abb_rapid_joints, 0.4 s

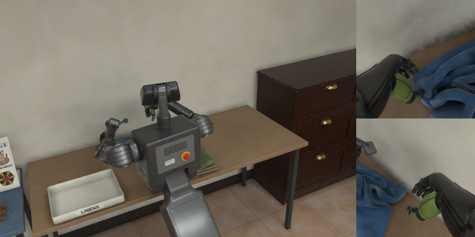R joints 54 34 -36 104 33 -85 34, 591 -186 198, 21 2 -98, 97 9 21, 35, tips 15 22 124, 21 71 125, 4 72 125, -12 72 122, -27 74 109. L joints 61 3 -47 52 14 -74 49, 681 77 45, 0 0 -100, -97 -24 0, 42, tips 15 -18 124, 21 -75 125, 4 -75 125, -13 -76 122, -28 -78 109. Torso joints 378. Base. Camera -1197 601 1166, 78 -43 -45, -51 -86 -6
T_ROB_R: MoveAbsJ [54.2,33.7,-36.5,104.1,33.1,-84.7,34.3], vmax, fine, tool0;
T_ROB_R: g_MoveTo 34.5;
T_ROB_R: Set_thumb [15.0,22.0,124.5];
T_ROB_R: Set_index [21.1,71.4,125.5];
T_ROB_R: Set_middle [4.0,71.6,125.5];
T_ROB_R: Set_ring [-12.3,71.7,121.6];
T_ROB_R: Set_little [-27.1,73.8,108.9];
T_ROB_L: MoveAbsJ [60.8,2.6,-47.2,51.9,14.1,-73.7,49.4], vmax, fine, tool0;
T_ROB_L: g_MoveTo 41.9;
T_ROB_L: Set_thumb [14.9,-18.4,124.0];
T_ROB_L: Set_index [21.2,-75.2,125.1];
T_ROB_L: Set_middle [3.8,-75.4,125.2];
T_ROB_L: Set_ring [-12.6,-75.5,121.6];
T_ROB_L: Set_little [-27.6,-77.6,109.0];
Set_torso [378.0];
Set_base [0.0,0.0,0.0];

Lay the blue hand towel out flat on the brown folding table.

T_ROB_R: g_MoveTo 34.9;
T_ROB_R: Set_thumb [14.9,21.7,124.4];
T_ROB_R: Set_index [21.4,71.8,124.8];
T_ROB_R: Set_middle [4.0,71.1,124.8];
T_ROB_R: Set_ring [-12.3,72.0,122.0];
T_ROB_L: MoveAbsJ [61.8,-0.2,-47.4,43.8,12.7,-69.4,50.9], vmax, fine, tool0;
T_ROB_L: g_MoveTo 42.2;
T_ROB_L: Set_thumb [15.0,-18.2,124.0];
T_ROB_L: Set_middle [3.8,-75.8,125.1];
T_ROB_L: Set_ring [-12.6,-75.6,121.6];
T_ROB_L: Set_little [-27.5,-77.8,109.0];
Set_base [-0.2,-0.2,0.0];
